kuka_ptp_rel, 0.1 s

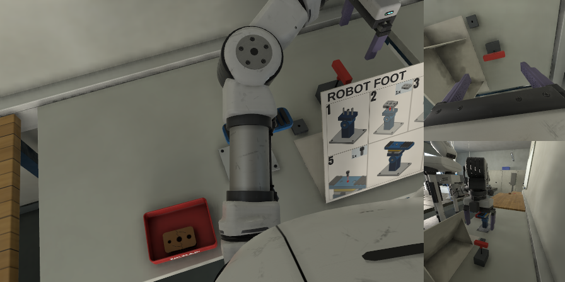R joints 29 112 96 61 -112 -95 -161, 555 -549 241, 0 0 -100, 95 -32 0, 110. Torso joints 605. Base. Camera 246 33 785, 45 -23 -86, -57 -82 -8

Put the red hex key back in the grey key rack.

END
